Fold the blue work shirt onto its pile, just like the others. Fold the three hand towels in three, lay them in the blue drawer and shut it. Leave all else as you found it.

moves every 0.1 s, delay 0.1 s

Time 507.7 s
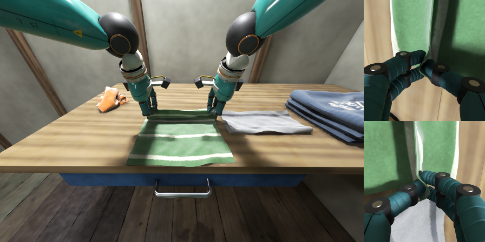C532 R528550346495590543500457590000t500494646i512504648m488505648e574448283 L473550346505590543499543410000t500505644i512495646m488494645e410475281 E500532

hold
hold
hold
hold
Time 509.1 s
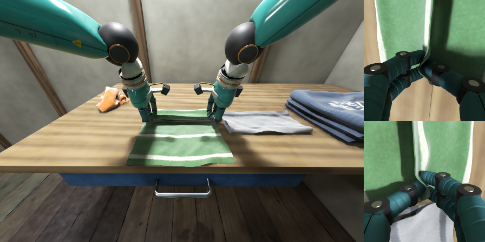C532 R527553343495591542500458591000t500494645i512504647m488505648e574450284 L472553343505591542499542409000t500505644i512494646m488494646e409476281 E500532

R501495498t500488500i500513500m500511499 L500495498t500516501i500486500m500486501
R500494498t500487501i500514500m500513500 L500494498t500511501i500491501m500490501
Ri500511500m500511500 Lt500507500i500493500m500493500
Rt500494500 L500499499
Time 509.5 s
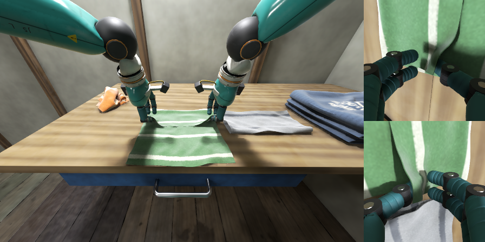C532 R528551342495591542500458591012t500484645i512514647m488514646e574448283 L472551342505591542499542409020t500519646i512483646m488482647e408475281 E500532

hold
hold
R500494495 L500494497
R500488489501500501500 L499489493501500499500
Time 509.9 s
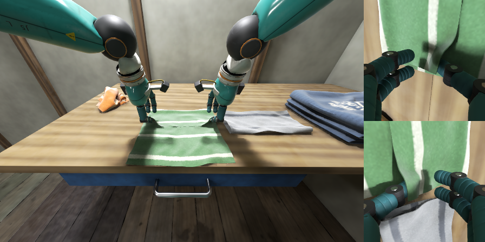C532 R527551342495591542500458591024t500479645i512520647m488520646e574448283 L472551342505591542499542409024t500521646i512480647m488480646e408475281 E500532

R501487484502499502500 L499488486502500498500
R501491479502499503500e512487493 L500491480502501497500
R501495475502499504500e514490493 L500495476501502497500
R500497472501498504500 L499498472501502496500
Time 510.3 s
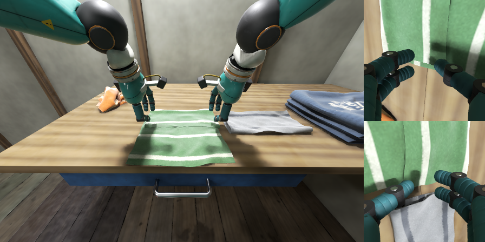C532 R528546336492590544501456590024t500478645i512520647m488520646e579443281 L472546336508589544500544410024t500521646i512480647m488480646e403472278 E500532

R499500471501498504500 L499501470501502496500
R499501471501498504500 L499501471501502496500
R500504471501498504500 L499504471501502496500
R499508472501498504500 L499507472501502496500
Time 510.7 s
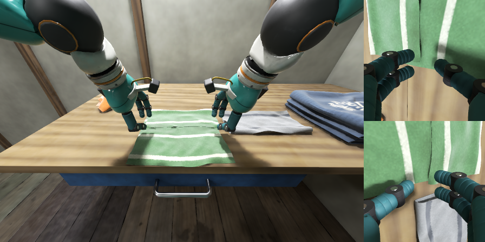C532 R527546323486588545501454589024t500478645i512520647m488520646e587443278 L472546324515588545500546411024t500521646i512480647m488480646e396473274 E500532

R499512475501498503500 L498512475500502497500
R500514480500498503500e509515500 L498515479500501497500
R500514487e504513501 L499515486
R500512492e501512502 L500512493
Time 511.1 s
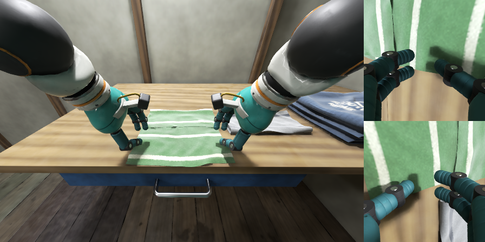C532 R527550312480586546501453588024t500478645i512520647m488520646e593449277 L471550313520586546500547412024t500521646i512480647m488480646e390477270 E500532

R500506497e500506501 L501506498
R500504498500500500500e499503500
hold
hold
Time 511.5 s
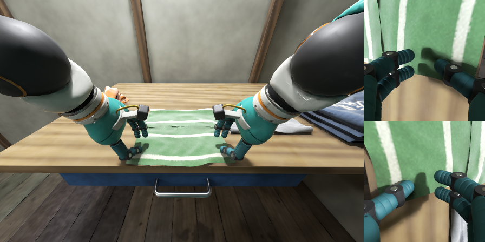C532 R527553310479586546501453588024t500478645i512520647m488520646e594452277 L471554311521586546501547412024t500521646i512480647m488480646e390479269 E500532

hold
hold
hold
hold
L499500501
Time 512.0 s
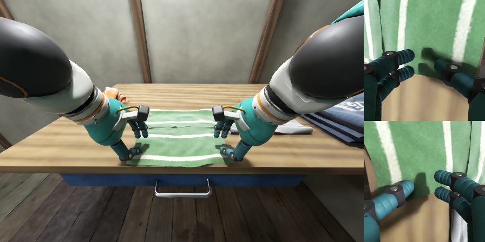C532 R527554310479586546501453588024t500478645i512520647m488520646e594453277 L471554311521586546501547412024t500521646i512480647m488480646e390479269 E500532

hold
L500500500
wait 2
R500501500 L500501500
R500502500 L500502500
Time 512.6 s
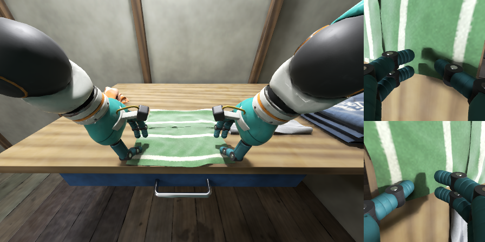C532 R527554310479586546501453588024t500478645i512520647m488520646e594453277 L471554311521586546501547412024t500521646i512480647m488480646e390479269 E500532

L500502500
R499501500 L501502500
R499502500
L500502500
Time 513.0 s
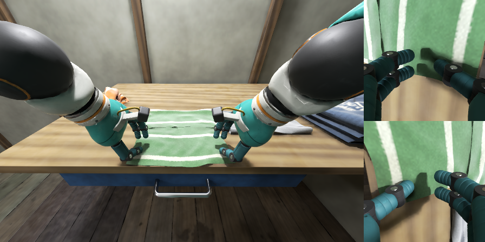C532 R526554310479586546501453588024t500478645i512520647m488520646e594453277 L471555311521586546501547412023t500520645i512480647m488480646e390480269 E500532

R500502501 Lt500502500
R500502500 L500502500
R500501498 L500502498t500503501
R500501497t500499501 L500501496
R500501495t500498501 L500501495
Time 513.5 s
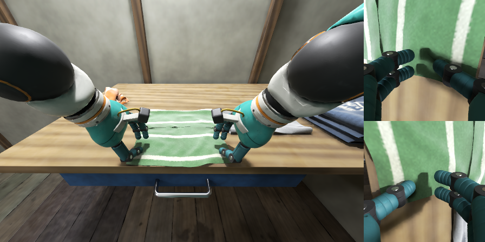C532 R526555310479586546501453588022t500480645i512520647m488520646e594454277 L471555311521586546501547412022t500519644i512480647m488480646e390480269 E500532

R500501494t500497502 L500501494t500505502
R500501493 L499501493
R500501493t500496502 L499502492
R500501493t500495502 L500502492t500506502
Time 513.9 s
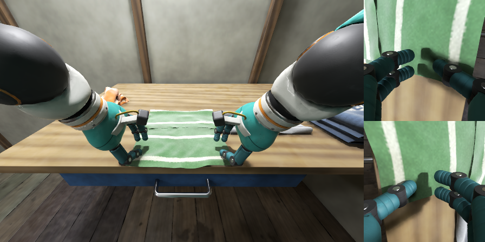C532 R526555307479586546501453588021t500482645i512520647m488520646e594455277 L471555308521586546501547412022t500519645i512480647m488480646e389481268 E500532

R500501492t500494502 L500502492
R500502492t500493502 L500501492t500507502
R500502493 L500502492t500508502
R500501493t500492502 L500502493
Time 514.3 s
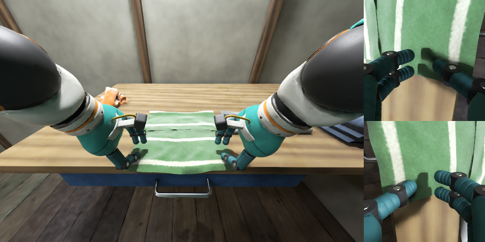C532 R526555304479586546501453588021t500482645i512520647m488520646e595456277 L471555305521586546501547412022t500519645i512480647m488480646e389481268 E500532

R500501494 L499502494t500508502
Rt500491501 Lt500509502
hold
L500502499
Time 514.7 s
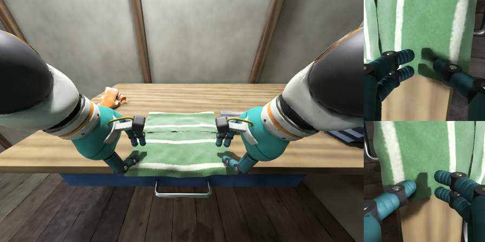C532 R526555303479586546501453588022t500481645i512520647m488520646e596456277 L471555304521586546501547412023t500520645i512480647m488480646e388482267 E500532

Rt500492502 Lt500509502
R500499499501500500500t500492502 L499499498501501500500t500510502
R501492497505499501500 L498494495505502498500
R503489494509497503500t500492502i500501500m500501500 L498491492509503497500t500509502i500499500m500499500
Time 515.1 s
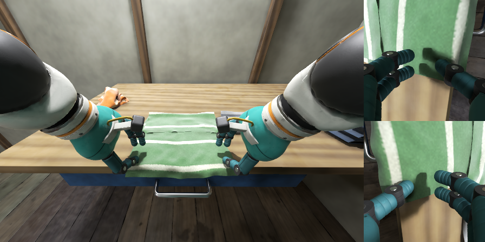C532 R526554302479586547501452588027t500476646i512520647m488520646e596456276 L471554303522585547500548413027t500524646i512480647m488480646e388481267 E500532

R503490490512495506500t500499500 L498491488512505495500t500505501
R501494488512495506500t500504499 L503493485512506493500t500497499e482521476
R500497490509497504500t500506499i500501500 L508497487509505494500t500493498i500499500m500499500e486543469
R499499493506498503500 L504499492506503497500e490557460
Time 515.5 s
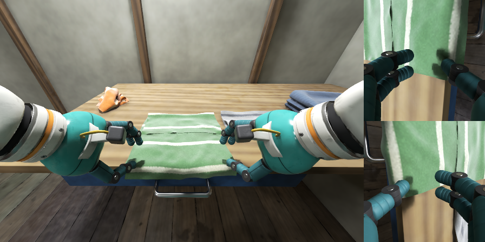C532 R527550298470575559499438579030t500474646i512521647m488521646e604461272 L472550298532575558498562421032t500528647i512479647m488479647e381486260 E500532

R499499495505498503500 L498499495505502498500e494561452
R500501494504498502500 L508498493505504497500t500498500e508572445
R501501494504498502500 L512497493506504497500e525582434
R501499494505498503500 L495499497506500498500e537578419
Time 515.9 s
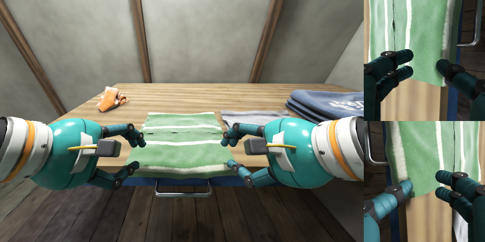C532 R527550296466570563500433575027t500477646i512522647m488521646e607466270 L474549295538570561497567425028t500523645i512479647m488478647e380513240 E500532

R500502493505499502500 L490503496505499498500e552569415
R500502493505498501500 L496502495506501498500e572559421
R500501493505498502500 L494502495506500499500e585543427
R501502493505498502500 L492506493505499501500e557520446
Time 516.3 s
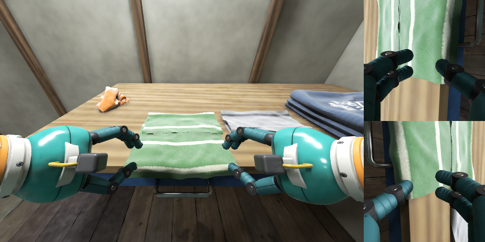C532 R527549293462564567499427568027t500477646i512522647m488521646e610470268 L472549293542563566499573432027t500522645i512479647m488478647e403543206 E500532

R501501493506498502500 L496504493506500500500
R500503492506498501500m500501500e503512497 L499503493507502499500t500501500
R500505489509497502500e503520494 L499505489510503498500e478488473
R500508485513495504500e506530489 L500508484513505496500e468481467
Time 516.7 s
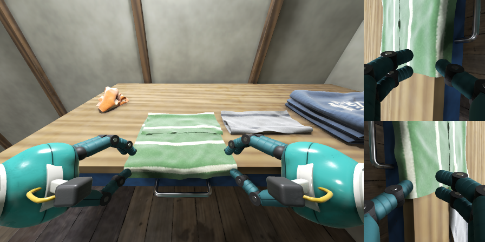C532 R527550290458556572499421561027t500477646i512522647m488521647e612476266 L470551290543556571499579439027t500523646i512478647m488478647e415547188 E500532

R501513484514495504500e505534487 L500512484514505496500e473481467
R501516487512496503500e501532489 L500516487512504497500
R500517491509498502500e498526492 L500517491509502498500
R500516495505499501500 L500516495505501499500
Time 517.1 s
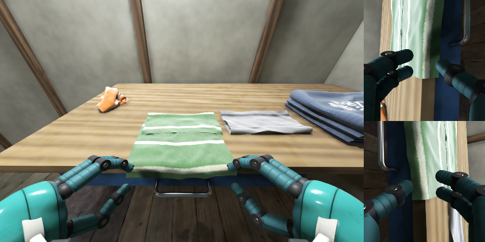C532 R527556284451540578500411545027t500477646i512522647m488522647e613489262 L470556284550540577499589455028t500523646i512478647m488478647e404540176 E500532

R500510498502499500500 L500509498
hold
R500501500500500500500 L500501500500500500500
hold
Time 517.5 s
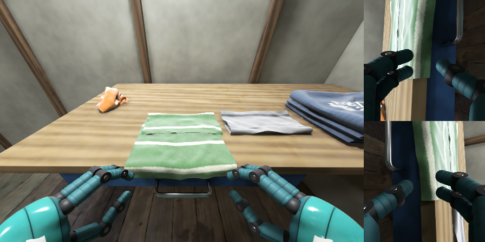C532 R527559283450537578500409543027t500477646i512522647m488522647e612494260 L470560283550537578500590457028t500523646i512478647m488478647e403538173 E500532

Rt500499500i500501500m500501500 Lt500501500i500498500m500498500
R500501502 L500502503
R500504505t500498500i500502500m500502500 L500504505t500503500i500497500m500497500
R501506508 L501506508499501499500
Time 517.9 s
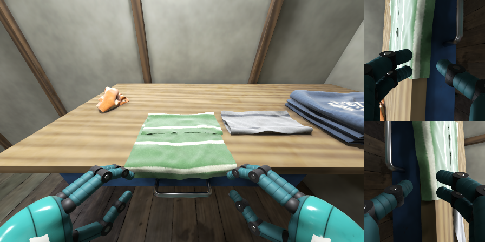C532 R527560283450537579500409542029t500476646i512522647m488523647e612494260 L470560284550537578499591457030t500524646i512477647m488477647e403539173 E500532

R501506509t500498500i500503500m500502500 L501506510498501499500t500503500i500497500m500497500
R501505510i500502500 L500506511497501500500t500503500i500497500m500497500
R500504511t500498500i500502500m500502500 L500505511497501500500i500497500m500497500
R501503512e497497504 L500503511t500502500i500497500
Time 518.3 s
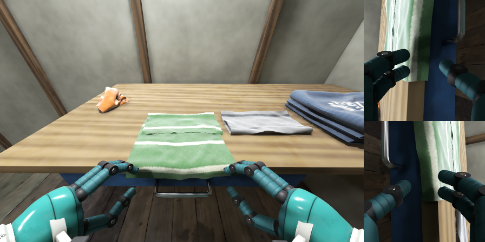C532 R527562288450537579500409542033t500474646i512525647m488525647e612494260 L470563288552539576500589455037t500528646i512474647m488474647e402540179 E500532

R501501512t500498500i500501500e498496505 L500501512t500502500m500498500
R501500512m500501500e498495504 L500500512
R500499512e498495503 L500499512m500499500
R500498510e498496502 L500499510
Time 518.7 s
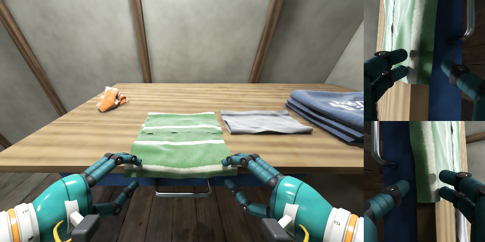C532 R528562293450537579500409542036t500473646i512526647m488526647e611492262 L471563293552540576499589454041t500530646i512472647m488472647e401541185 E500532

R500500506500500500500e499498502 L500500507
R500500503 L500500504
R500500501
hold
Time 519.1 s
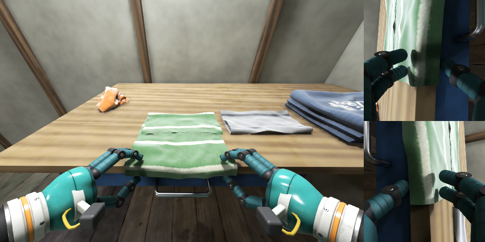C532 R528562295450537579500409542036t500472646i512526647m488526647e611491263 L471563296552540576499589454042t500530646i512471647m488471647e401542188 E500532

hold
hold
hold
L500500499
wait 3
Rt500501500 L500500501499500499500
R499498500t500502500i500499500m500499500 L499499502t500499500i500501500m500501500
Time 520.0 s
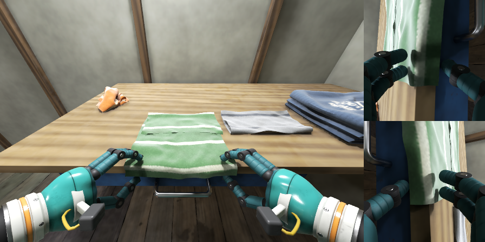C532 R528562295450537579500409542036t500472646i512526647m488526647e611491263 L471563296552540576500589454042t500530646i512471647m488471647e401542188 E500532

R499495499t500505498i500496499m500497499 L498497501t500495499i500503499m500503499
R500493498t500501500i500498500m500497500 L499494498t500496500i500504500m500504500
R500493498t500505499i500497499m500497499 L500492496t500497500i500502500m500502500
R500493498t500506499i500496499m500496499 L500492496t500494498i500505499m500505499
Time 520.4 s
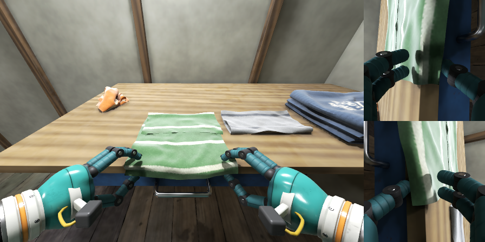C532 R528560295450537579500409542031t500475645i512524647m488524646e611490263 L470561296552540575500588453035t500526645i512474646m488474646e401541188 E500532

R500492498t500508498i500494499m500495499 L500492497t500499500i500501500m500501500
R500492499t500501500i500499500m500499500 L500492498t500496499i500504499m500504499
R500492500t500497501i500501501m500501501 L500492498t500500501i500502501m500502501
R500493500 L500493498t500497500i500502500m500502500
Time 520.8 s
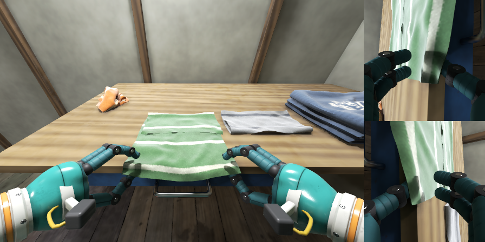C532 R528557294450537579500409542022t500481644i512520646m488520646e613488262 L470558295552540575500588453029t500523645i512477646m488477646e400541187 E500532

R500493500e500494501 L500492499t500500501m500501501
R500492501i500501500e500493502 L500492500
R500492502e501493501 L500492501
R500493503e501494500 L500492501
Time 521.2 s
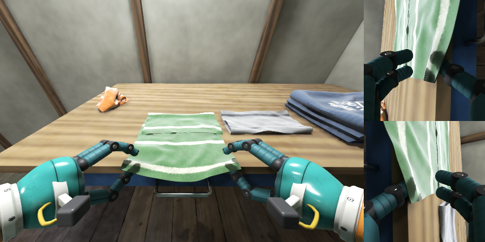C532 R528553294450537579500409542027t500477645i512521647m488522646e613485263 L470554294552540575500588453027t500523645i512478646m488478647e400541187 E500532

R500494503e501495500 L500493501
R500497502e500497501 L500496501
Re500499501
hold
